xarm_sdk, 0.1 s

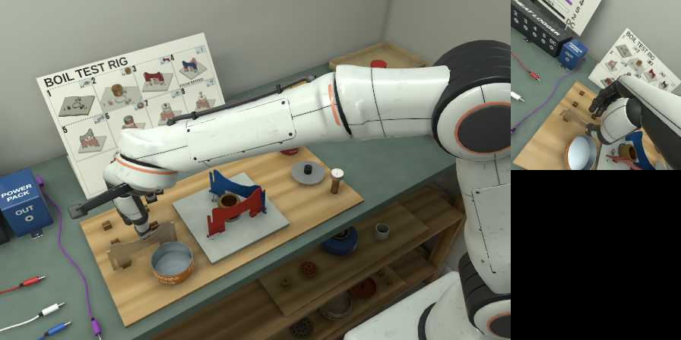R 527 442 977, -1 -2 -100, 100 7 -1, 28, tips 21 42 177, 33 91 179, 9 91 178, -14 57 94, -30 55 85. Base. Camera -64 503 1629, 64 -35 -68, -49 -87 0
arm.set_servo_cartesian([526.9, 441.8, 976.9, -179.5, 1.0, 93.8])
arm.set_gripper_position(172)
arm.move_thumb(21.5, 41.9, 176.7)
arm.move_index(33.3, 90.7, 178.6)
arm.move_middle(9.0, 90.9, 178.5)
arm.move_ring(-13.8, 57.2, 93.7)
arm.move_little(-30.0, 55.3, 84.6)
base.move(0.0, 0.0, 0.0)

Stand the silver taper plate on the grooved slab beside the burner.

arm.set_servo_cartesian([525.8, 442.3, 955.9, -179.8, 0.4, 93.8])
arm.set_gripper_position(174)
arm.move_thumb(21.7, 41.9, 176.7)
arm.move_index(33.3, 90.7, 178.5)
arm.move_middle(9.0, 91.0, 178.5)
arm.move_ring(-13.9, 57.2, 93.0)
arm.move_little(-29.8, 55.8, 84.2)
base.move(0.0, 0.2, 0.0)
